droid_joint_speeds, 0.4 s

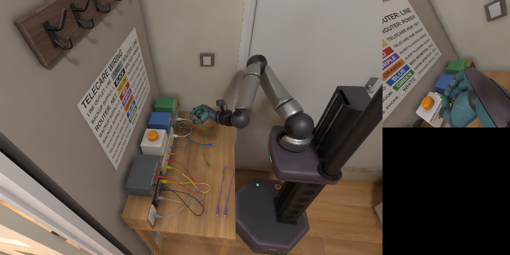R joints 57 69 100 133 43 -98 -5, 536 2 1155, 88 23 -42, 25 -97 0, 0, tips 17 36 107, 19 55 108, 7 45 63, -10 43 56, -22 42 51. Torso joints 732. Base. Camera 394 685 1845, 14 -67 -73, -99 -13 -6

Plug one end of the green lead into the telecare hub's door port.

[-0.08, 0.17, -0.46, -0.24, 0.04, -0.01, -0.05, 1.00, 0.000, 0.000, 0.000, 0.000, 0.000, 0.000, 0.000, 0.000, 0.000, 0.000, 0.000, 0.000, 0.000, 0.000, 0.000, 0.000, 0.000, 0.000, 0.000]
